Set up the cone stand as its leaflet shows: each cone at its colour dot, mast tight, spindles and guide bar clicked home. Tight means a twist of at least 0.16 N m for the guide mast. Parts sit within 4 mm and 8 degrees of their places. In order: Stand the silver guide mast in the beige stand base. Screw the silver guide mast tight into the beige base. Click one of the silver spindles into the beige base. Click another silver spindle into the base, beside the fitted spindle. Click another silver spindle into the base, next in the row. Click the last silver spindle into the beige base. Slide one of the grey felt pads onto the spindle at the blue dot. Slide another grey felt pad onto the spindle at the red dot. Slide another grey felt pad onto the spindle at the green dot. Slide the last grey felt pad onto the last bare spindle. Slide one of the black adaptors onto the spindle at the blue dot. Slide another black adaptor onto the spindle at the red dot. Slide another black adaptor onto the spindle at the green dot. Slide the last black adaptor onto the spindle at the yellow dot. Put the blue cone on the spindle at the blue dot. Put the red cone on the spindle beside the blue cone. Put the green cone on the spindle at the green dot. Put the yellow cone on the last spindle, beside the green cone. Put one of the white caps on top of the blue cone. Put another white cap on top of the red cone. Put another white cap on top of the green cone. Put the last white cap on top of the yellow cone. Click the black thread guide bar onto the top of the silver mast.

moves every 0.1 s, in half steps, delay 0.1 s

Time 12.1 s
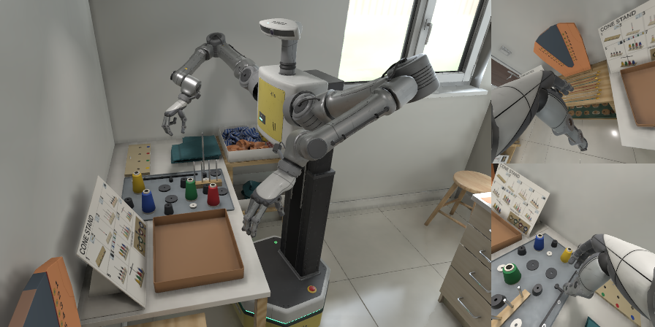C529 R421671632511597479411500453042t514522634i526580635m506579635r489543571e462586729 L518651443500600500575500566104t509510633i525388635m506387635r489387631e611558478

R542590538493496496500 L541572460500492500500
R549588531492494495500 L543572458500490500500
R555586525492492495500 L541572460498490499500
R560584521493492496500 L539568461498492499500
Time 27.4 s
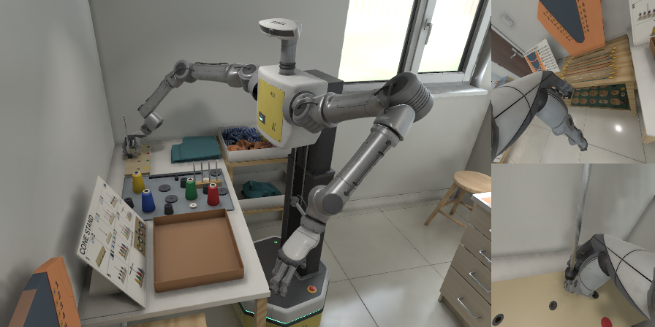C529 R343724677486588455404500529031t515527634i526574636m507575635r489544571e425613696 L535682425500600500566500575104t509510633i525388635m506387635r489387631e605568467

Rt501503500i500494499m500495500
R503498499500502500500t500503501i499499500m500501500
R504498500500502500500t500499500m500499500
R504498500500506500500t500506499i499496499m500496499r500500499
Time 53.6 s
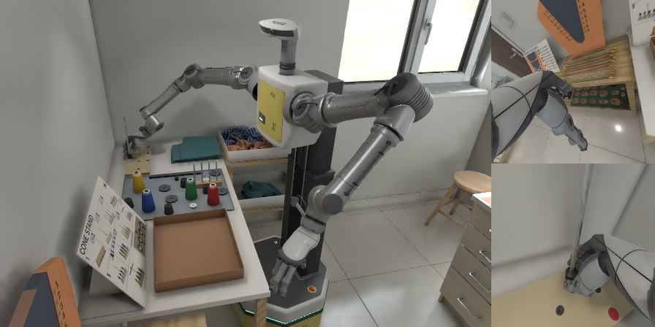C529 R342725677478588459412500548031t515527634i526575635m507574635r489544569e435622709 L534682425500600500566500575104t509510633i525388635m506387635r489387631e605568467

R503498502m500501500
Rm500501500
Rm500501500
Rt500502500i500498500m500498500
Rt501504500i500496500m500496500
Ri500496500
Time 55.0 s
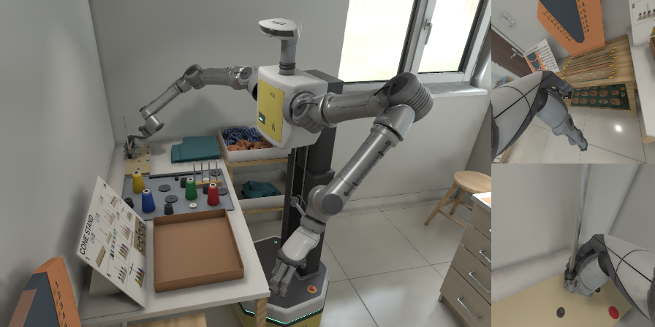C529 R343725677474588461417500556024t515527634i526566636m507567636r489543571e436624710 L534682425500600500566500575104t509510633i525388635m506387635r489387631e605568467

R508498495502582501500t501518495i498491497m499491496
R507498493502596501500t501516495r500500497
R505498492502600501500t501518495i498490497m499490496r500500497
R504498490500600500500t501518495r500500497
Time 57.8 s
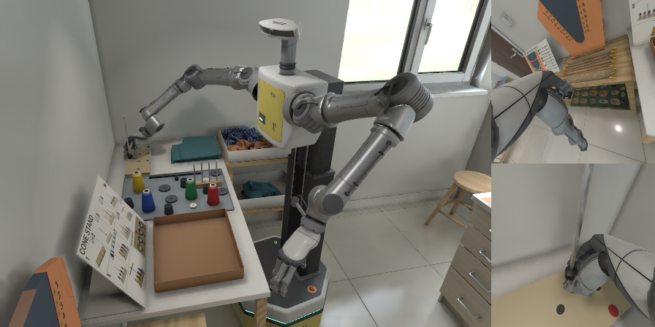C529 R343725677477589460413500550032t515527634i526574636m507575635r489544571e435623709 L535682425500600500566500575104t509510633i525388635m506387635r489387631e605568467

hold
hold
hold
Rt500502500i500497500m500498500
R502498501500502500500t501505500i500494500m500495500
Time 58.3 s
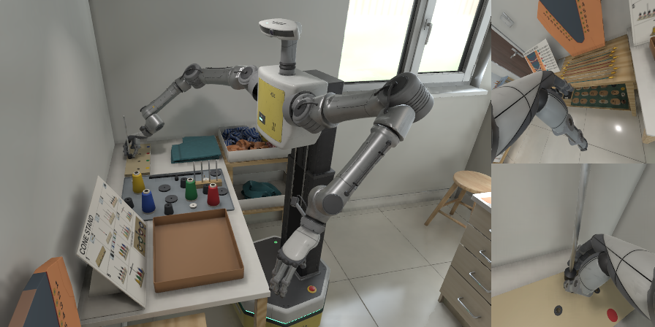C529 R343725677477588459412500548031t515527634i526574636m507575635r489544571e435622709 L535682425500600500566500575104t509510633i525388635m506387635r489387631e605568467

Ri500494500
R502498501500502500500t501504500i500494500m500495500
R502498501t500499500i500494500m500495500
R503498499500502500500i500499499m500495500
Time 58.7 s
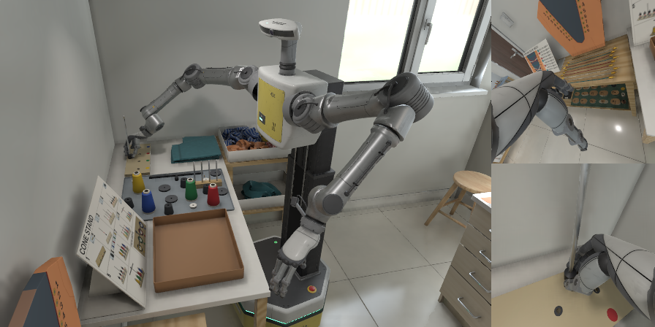C529 R343725677477588459413500549023t515529635i526568636m507569635r489544571e435622709 L535682425500600500566500575104t509510633i525388635m506387635r489387631e605568467

R503500499500508500500m500498500
R504500498500516500500t501509498i499495498m499498499
R507500497500534500500t502516496i498491498m499495497r500500497
R508498495500556500500t502521494i498488497m499491496
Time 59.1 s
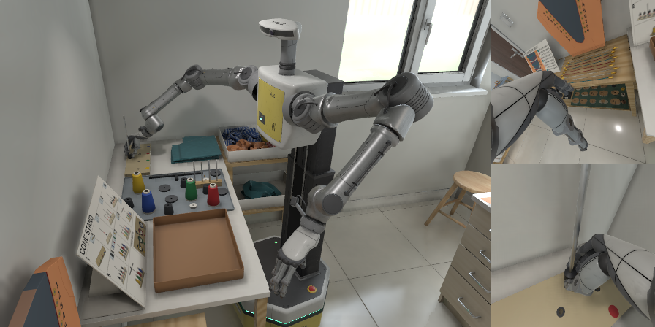C529 R343725677473588462418500557022t515529634i526567635m507567635r489544571e436624710 L534682425500600500566500575104t509510633i525388635m506387635r489387631e605568467

R506498494500578500500t502519495r500500497
R505498492500592500500t501518495i498488496m500492497r500500497
R504496490502598501500t501519495m500494498r500500497
R502496489502600501500t501519495r500500497
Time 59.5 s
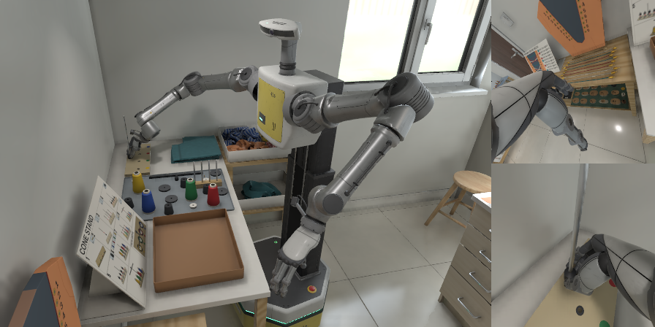C529 R343725677456588483465501594019t515530634i526566636m506565634r489544566e434631705 L535682425500600500566500575104t509510633i525388635m506387635r489387631e605568467

R500496488500600500500t501519495r500501497
R497496489500596500500t501519495r500501497
R496496491502580501500t501519494r500501497
R497496493503560499500t501519494
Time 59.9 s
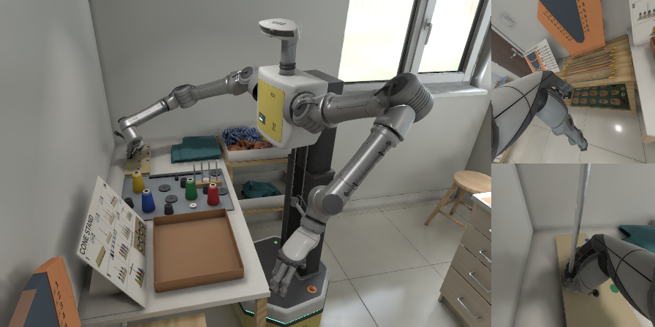C529 R344725676456589516536501593019t515531634i526566636m506565635r489545563e425641682 L535682425500600500566500575104t509510633i525388635m506387635r489387631e605568467

R498496496502534501500t501519494r500501498
Rt500518494
R501496503500502500500t500517495i498487496m500493497r499502499
Rt500517495
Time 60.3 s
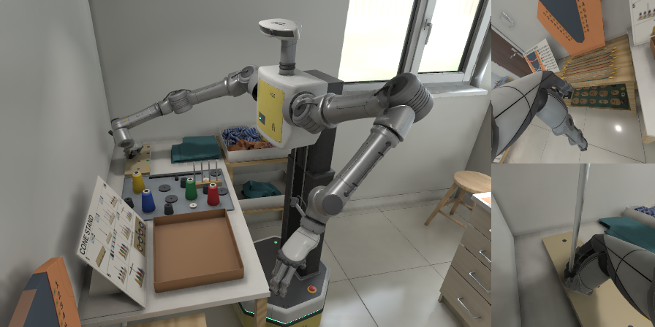C529 R344725676461588526555500584019t515531634i526567636m506566635r489546560e421643667 L534682425500600500566500575104t509510633i525388635m506387635r489387631e605568467

Rt500518495
Rt500513496i498491497m500495498
R500496500501498503500t500505499i499497499m500498499
R499496502499494502500t500499500i500501500m500501500
R499496502500490500500
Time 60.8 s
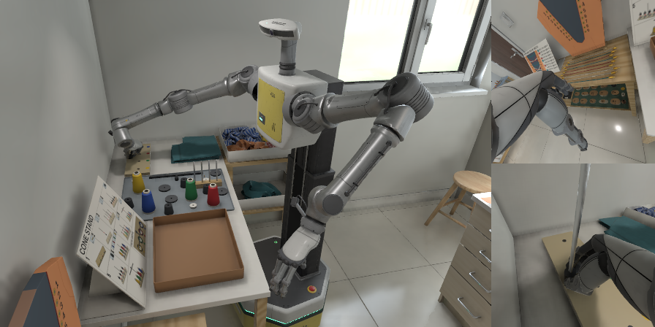C529 R344725676461588526554500584020t515531634i527567636m506566635r488547560e421643667 L535682425500600500566500575104t509510633i525388635m506387635r489387631e605568468

R500496504500480500500t500499500m500501500
R499496509500448500500t500499500i500500499e516478583
R500498512499418502500t500497500i500502500m500502500e528464618
R503500514498402499500t499496500i499507500m500505500r501498503e539454626
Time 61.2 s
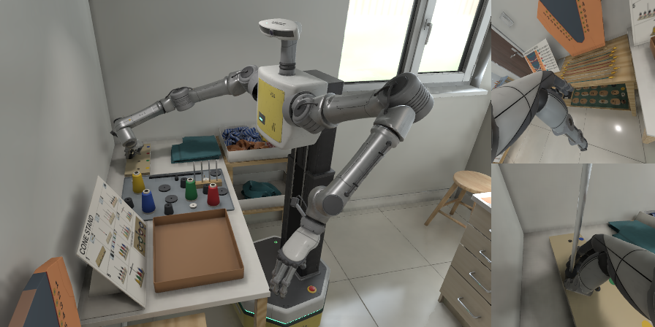C529 R343725676458588520543500590023t515530634i527569636m506569635r488547560e423641677 L534682425500600500566500575104t509510633i525388635m506387635r489387631e605568467

R504500512498396499500t499496500i499506500m501506500r500499505
R503500511498394499500t500499500r500499506
R501498510498392499500m500501500r500499506
R499498509498402499500r500499505
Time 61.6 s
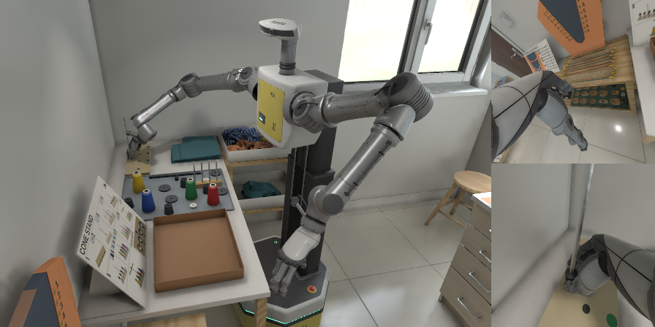C529 R343725677457589483462500592033t514526634i526575636m507575635r489546565e432631702 L535682425500600500566500575104t509510633i525388635m506387635r489387631e605568467

R500500507497418501500t500501500i500499500r500498504
R499496506497436501500r500499503
R499492506498464503500
hold
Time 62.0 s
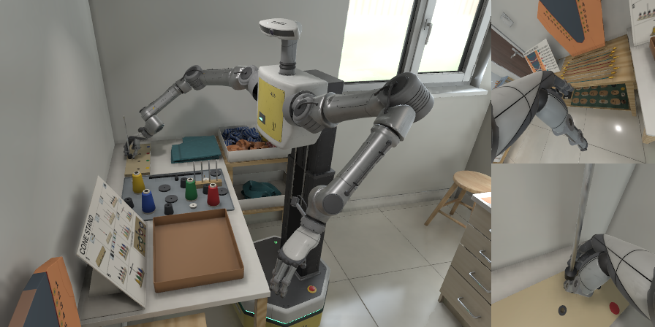C529 R343726677477589461415501552031t515527634i526574636m506574635r489544570e436624709 L535682425500600500566500575104t509510633i525388635m506387635r489387631e605568467

hold
hold
hold
Ri500499500
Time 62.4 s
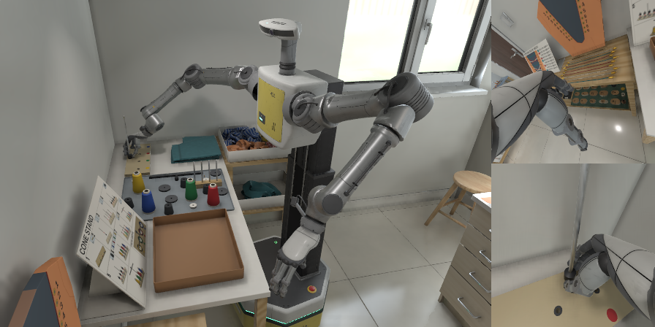C529 R343725678477588459412500548031t515527634i526574636m506574635r489544571e436623709 L535682425500600500566500575104t509510633i525388635m506387635r489387631e604568467

Rt501504500i500495500m500496500
R503498499500502500500i500494500m500495500
Rt501504500i500494500
R502498501500502500500t500499500i500494500m500495500
R502498501500502500500i499499500m500495500
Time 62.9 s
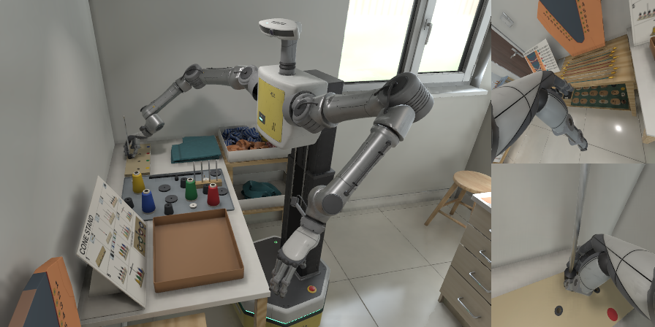C529 R343725677477588459413500549024t515529634i526569636m506570635r489544571e436623710 L534682425500600500566500575104t509510633i525388635m506387635r489387631e605568467

R503500499500506500500
R504500498500514500500m500495500
R507500497498536499500t500506499i500495499m500498499
R508498495500558500500t501513497i499491498m500495497r500500497
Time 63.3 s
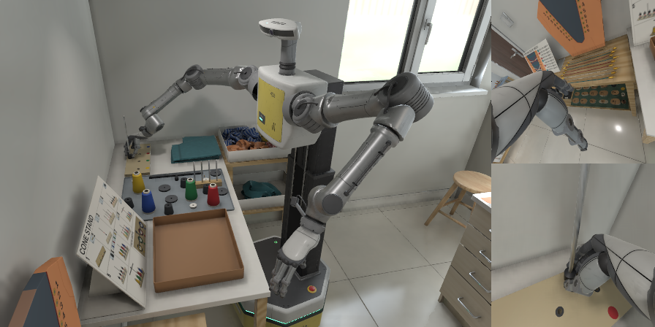C529 R343725677475588460416500554023t515528634i525568636m506566636r489544571e437624710 L534682425500600500566500575104t509510633i525388635m506387635r489387631e604568467

R507498493502578501500t502519495i499488497m500492496
R506498490500592500500t501518495i498488496m500491496r500500497
R505496489500598500500t501519495r500500497
R501498487503598499500t501518495r500500497
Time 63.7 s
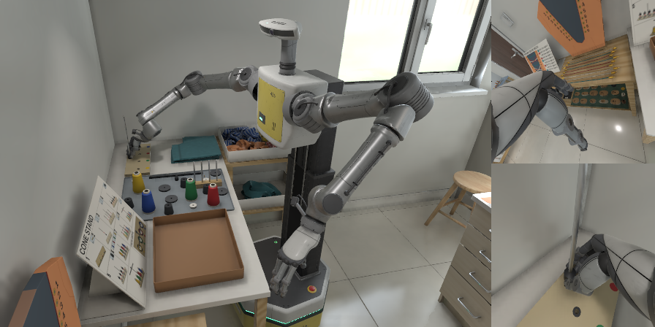C529 R343725677458588479457501590019t515530634i526566636m507565635r489544568e435632705 L535682425500600500566500575104t509510633i525388635m506387635r489387631e605568467

R498498487503598499500t502519495r500500497
R496496488502596501500t502519495r500501497
R496498488500582500500t502519495r500501497
R496498491500562500500t502519495r500501497
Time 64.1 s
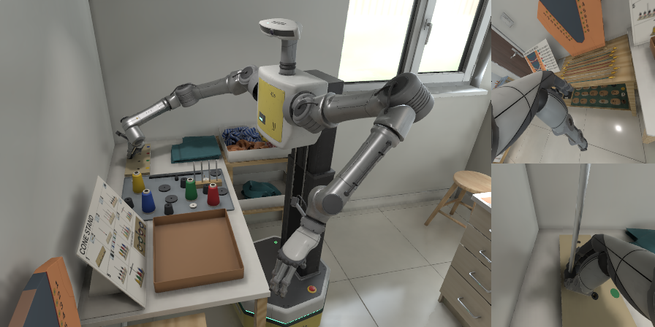C529 R344725677455588513528501596019t515530634i526566636m507565635r489544565e425641682 L535682425500600500566500575104t509510633i525388635m506387635r489387631e604568467

R498498496502534501500t501518495r500501497
Rt501517495
Rt501517495i498487496r500501499
Rt501517495r500501499
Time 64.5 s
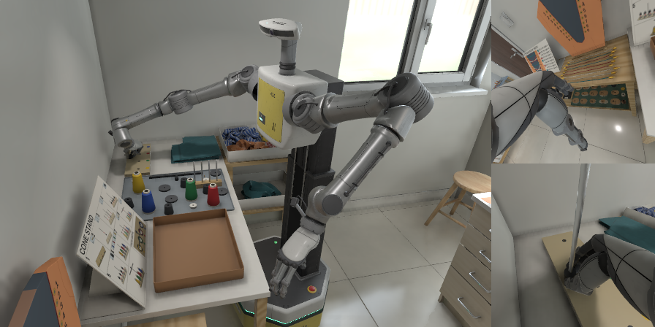C529 R344725676461589526555500584019t515531634i526567636m507566635r489545561e421643666 L534682425500600500566500575104t509510633i525388635m506387635r489387631e604568467

R502498501500500500500t501517495
Rt501517495
Rt501517495
Rt501517495
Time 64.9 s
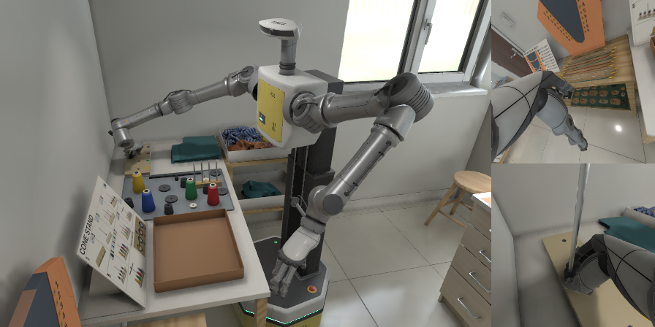C529 R344725676461588526555500584019t515531634i527567636m507566635r489546560e421643666 L535682425500600500566500575104t509510633i525388635m506387635r489387631e605568467

R502498501t501517495
Rt501517495
Rt501517495
Rt502517495
Rt501516495i497488496
Rt501508498i499494498m500496499
R499498502500496500500t500501500i501500500m500500501
R499498502500492500500t500499500i500501500m500501500
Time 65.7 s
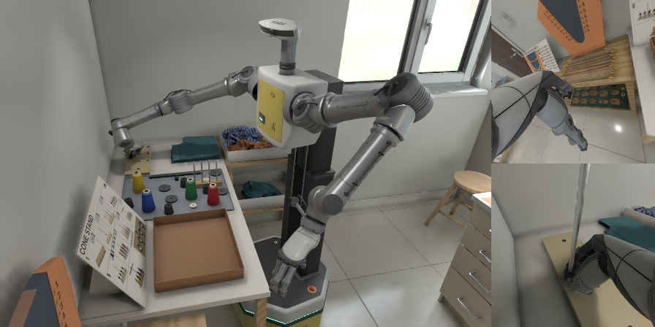C529 R344725676461588526555500584019t515531634i526567636m507566635r489546560e421643666 L535682425500600500566500575104t509510633i525388635m506387635r489387631e605568467

R499498502499486502500
R499498506499462502500t500499500i499500500m500501499e513484567
R500498512500428500500t500498500i500501500m500501500
R503500514500408500500t499495500i500505499m500504499r500499501
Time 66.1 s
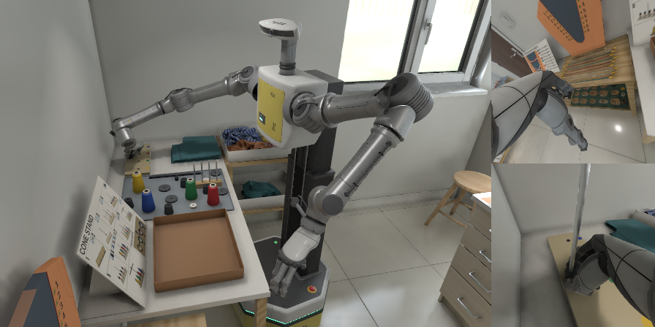C529 R343725676457588519541500591023t515530634i527570636m507569636r489546560e423642675 L534682425500600500566500575104t509510633i525388635m506387635r489387631e605568467

R504500512498398499500i500506499m500506499r500498505
R503498511498394499500t500498500m500507499r500499506
R500498512497392501500t500501500i499502500m500503500r500499506
R501500510498398499500i499500500r500499506
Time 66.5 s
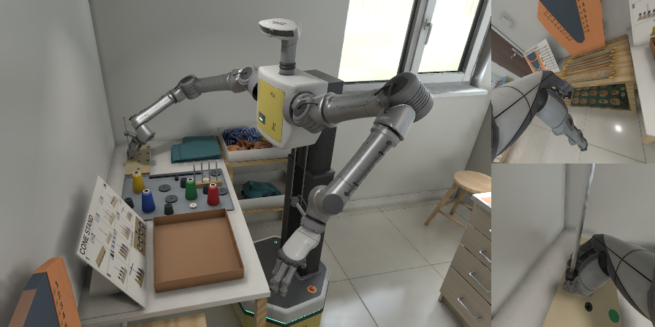C529 R343725677456589486469500595033t514525634i526574635m507575635r489545564e431632700 L535682425500600500566500575104t509510633i525388635m506387635r489387631e605568467

R502500508498414499500m500499501r500499505
R499498506496426500500
R497494505496452502500
R497492505498482503500
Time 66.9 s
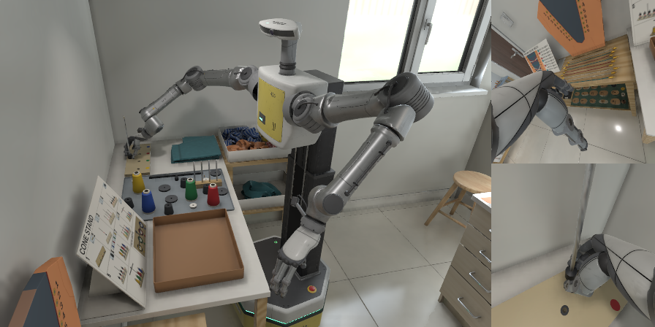C529 R343726677473589463420501561032t515527634i526575635m507575635r489544570e436624709 L535682425500600500566500575104t509510633i525388635m506387635r489387631e605568467

R502496504499496502500
R503498502r500500501
hold
Rt500501500i500499500m500498500
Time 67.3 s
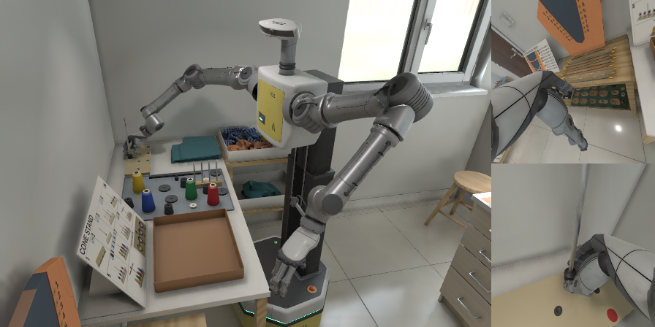C529 R343725677478588459412500548032t515527634i526575635m507575636r489544571e436623709 L534682425500600500566500575104t509510633i525388635m506387635r489387631e604568467

Rt501504500i500496500m500495500
Rt501505500i500495500m500494500
R503498499500502500500i500495500m500494500
Rt500499500i500495500m500494500
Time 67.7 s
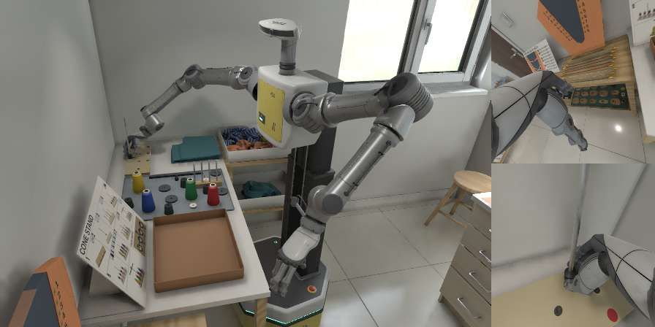C529 R343725677477588459412500548025t515529634i526571635m507570636r489544572e436623709 L534682425500600500566500575104t509510633i525388635m506387635r489387631e605568467

Ri500495500m500494500
R502498501500502500500t500502500i500499500m500498499
R503500499500506500500t501511498i499497499m500496498r500500498
R506500499500512500500t502518495i499494497m499493496r500500497
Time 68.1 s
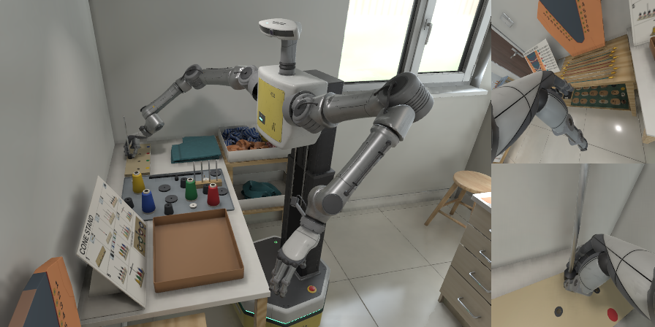C529 R343725678477588459413500550023t515529635i526568636m507567636r489544572e436623710 L534682425500600500566500575104t509510633i525388635m506387635r489387631e605568467

R507500497500530500500t502520494i499491497m499491496r500500497
R507500497500552500500t501518495r500500497
R506498494500574500500t501518495i498490497m500489496r500500497
R507498493500590500500t501517495r500500497
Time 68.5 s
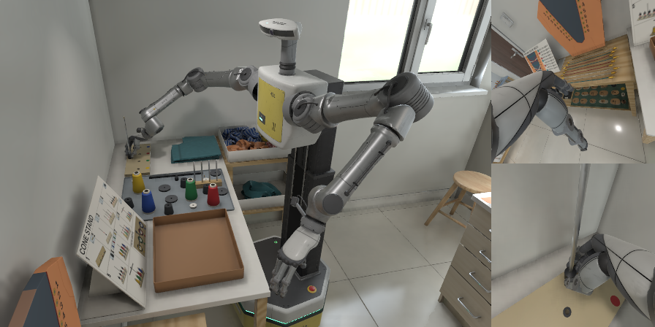C529 R343725677466588467432501573020t515531634i526567635m506567635r489544568e438628711 L535682425500600500566500575104t509510633i525388635m506387635r489387631e605568467

R505498489502598501500t501518495r500501497
R503498488502600501500t501518495r500501497
R500498488500598500500t501519494m499491496r500501497
R497498489501598498500t501519494r500501497
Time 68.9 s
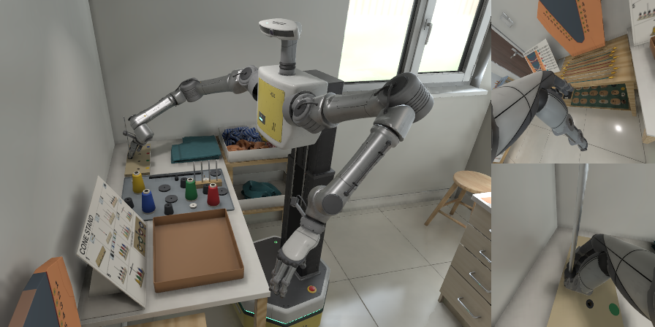C529 R343725677453588494489501599020t515531634i525567635m507566635r489545564e431637697 L534682425500600500566500575104t509510633i525388635m506387635r489387631e604568467

R497498489503584499500t501519494r500501497
R496498491503566499500t501519494r500501498
R499498494500540500500t501518495
Rt500518495m500490496
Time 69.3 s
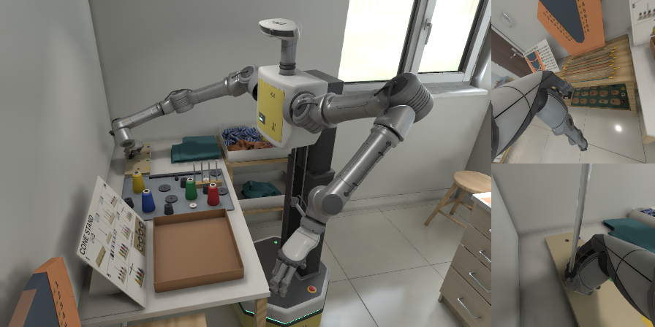C529 R343725676459588523549500587019t515531634i525567635m506567635r489546561e422643670 L534682425500600500566500575104t509510633i525388635m506387635r489387631e605568467

Rt500517495
Rt500517495
Rt500515496i499491498m500491497
R501498498500498500500t500506499i500496499m500496499
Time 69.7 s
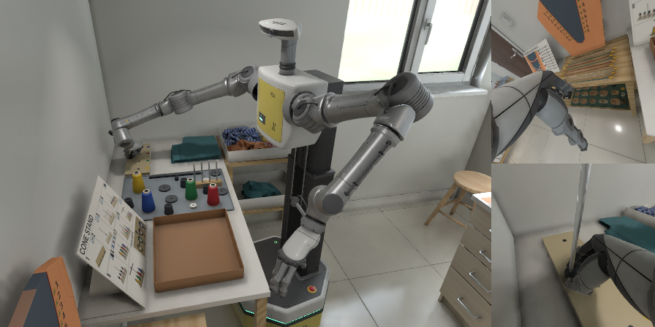C529 R343725676461588525555500584019t515532634i525568635m506567635r489546560e421644666 L535682425500600500566500575104t509510633i525388635m506387635r489387631e605568467

R501498498500496500500t500499500i499500500m499500500
R500498500500490500500i499500500m500500499
R501498503500482500500t500499500i499500500m500500499
R501496506499456502500t500499500i500500499m500501500e513480574
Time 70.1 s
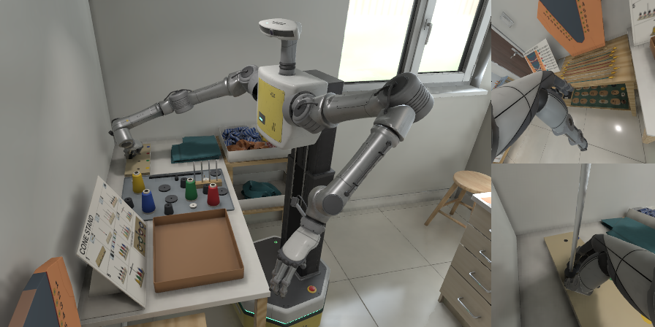C529 R343725676460588524550500587023t515531634i525570636m506569636r489546560e422643668 L535682425500600500566500575104t509510633i525388635m506387635r489387631e605568467

R501498510499424502500t500498500i500502499m500502500
R503500514498406499500t499496500i500503499m500503500
R503500514498398499500t500497500m500504500
R502498513498394499500m500503500
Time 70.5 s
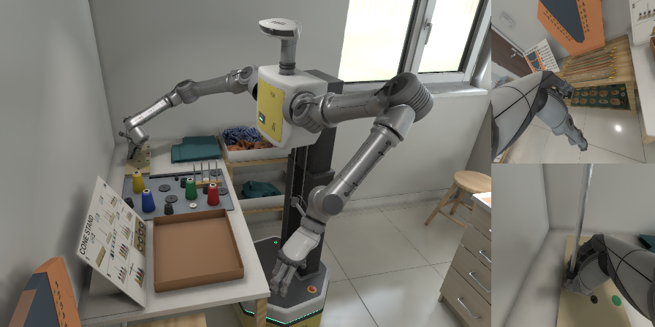C529 R343725676453588498494500600028t515528634i525573635m506572636r489546560e427637690 L535682425500600500566500575104t509510633i525388635m506387635r489387631e605568467

R500498512498392499500m500502500r500499503
R498498511498402499500r500499506
R499498509497416501500r500499506
R497498508497430501500r500499506
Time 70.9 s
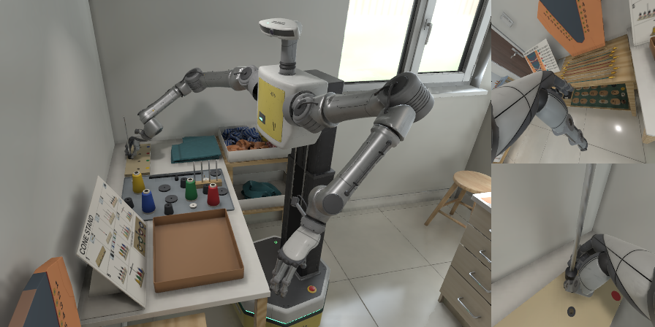C529 R343726677469589467427500569031t515527634i525574635m506574636r489545565e436628708 L535682425500600500566500575104t509510633i525388635m506387635r489387631e605568467

R496494507497458501500m501501500r500499504
R495494504498486503500
Ri500501500r500499502
hold
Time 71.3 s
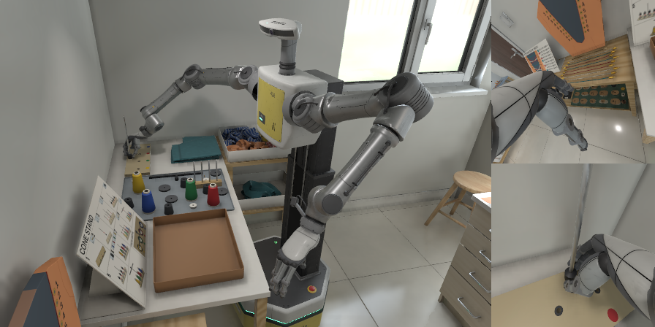C529 R343725677478588459412500548031t515527634i525574635m507575635r489544570e436623709 L534682425500600500566500575104t509510633i525388635m506387635r489387631e604568467

Rt500501500i500500501m500498500r500500502
Rt501505500i500496500m500495500
Rm500495500
Ri500494500m500495500
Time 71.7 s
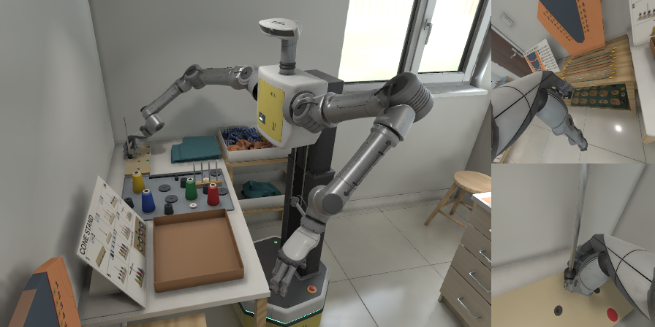C529 R343725677477588459412500548027t515529634i525572635m507572635r489544572e436623709 L535682425500600500566500575104t509510633i525388635m506387635r489387631e604568467

R502498501500502500500t500499500i500496500m500495500
R502498501i500496500m500495500
R503498499500502500500i500499500m500497500
R503500499500508500500t501508498i500497499m499497498r500500499
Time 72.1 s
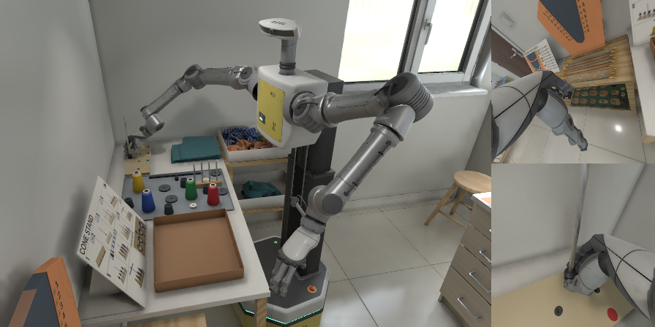C529 R343725677477588459413500549023t515529634i525568636m507567636r489544572e436623710 L535682425500600500566500575104t509510633i525388635m506387635r489387631e604568467

R506500499500516500500t501515497i499493498m499494497r500500497
R507500497500534500500t502520495i499491497m499491496
R507498497500556500500t501518495r500500497
R506496494500578500500t501517495i498490497m500490496r500500497
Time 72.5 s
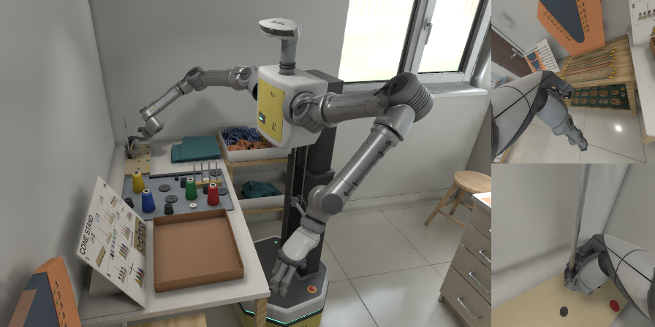C529 R343725677470588464424501565020t515532634i526568635m506567635r489544569e438626711 L535682425500600500566500575104t509510633i525388635m506387635r489387631e604568467

R504496493500592500500t501517495r500500497
R504496490502598501500t501517495r500500497
R502496489502598501500t501518494r500501497
R499496490502598501500t501519494r500501497
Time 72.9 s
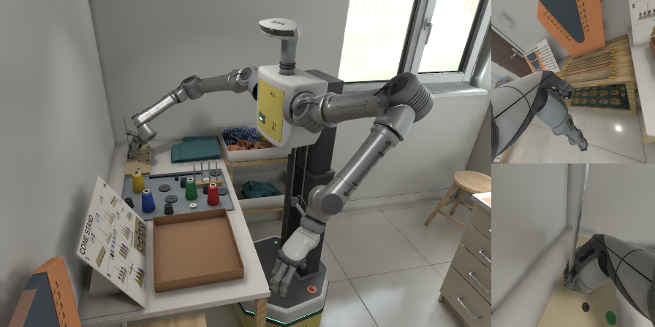C529 R343725677454588491483501599020t515531634i525567635m507566635r489544565e433635701 L534682425500600500566500575104t509510633i525388635m506387635r489387631e604568467

R497496489500596500500t501519494m499492497r500501497
R498496492501582498500t501519494r500501497
R497496493503562499500t501519495
R500496496502534501500t501519495m500492497r500501498
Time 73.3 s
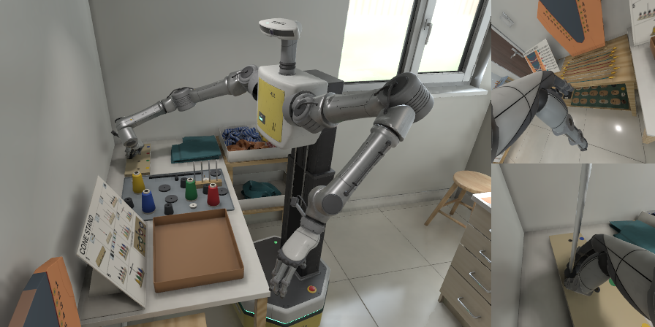C529 R343725676459589521546501589020t515531634i525567635m506566635r489545561e424643676 L534682425500600500566500575104t509510633i525388635m506387635r489387631e604568467

Rt501518495r500501499
R501496503500502500500t500517495
Rt500517495
Rt500518495
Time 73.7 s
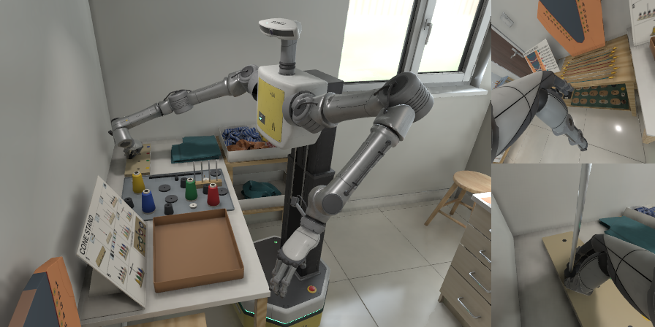C529 R344725676461589525555500584020t515531634i525568635m506566635r489547560e421643667 L535682425500600500566500575104t509510633i525388635m506387635r489387631e605568467

Rt500513496i499492497m500494497
R502496501499498502500t500504499i500497499m500498499
R502496501499496502500t500499500i500501500m500501500
R501496503500490500500
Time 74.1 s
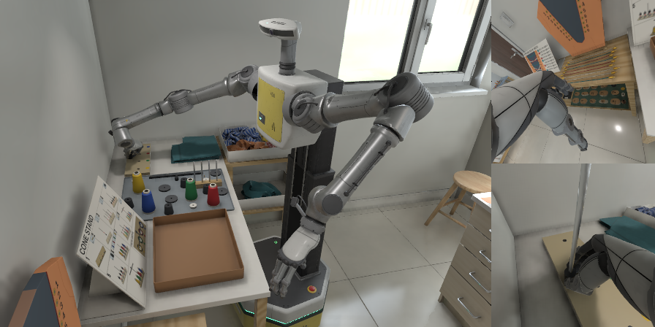C529 R343725676461589525554501584021t515531634i526568635m506567635r489547560e421643667 L534682425500600500566500575104t509510633i525388635m506387635r489387631e605568467

R501496503500478500500t500499500
R500496507501446503500i500501500m500501500e518476589
R502498513499416502500t500497500i500503500m500502500
R505500515498400499500t499496500i500505500m500505499r500499503
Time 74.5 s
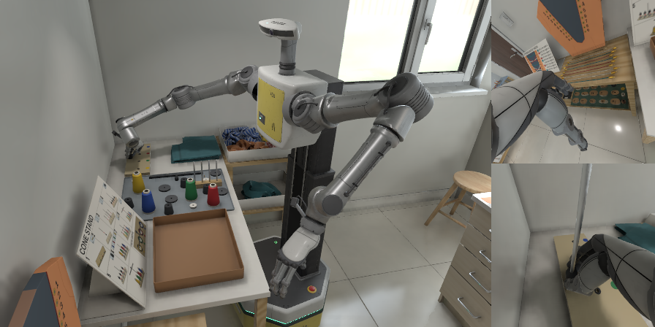C529 R343725676454588513526500597024t515529634i526570636m506570636r489547560e424641678 L534682425500600500566500575104t509510633i525388635m506387635r489387631e605568467

R503500514498396499500r500499505
R502500513498394499500t500499500i500502500r500499506
R498500511498394499500m501501500r500499506
R497498508498406499500t500501500r500499505
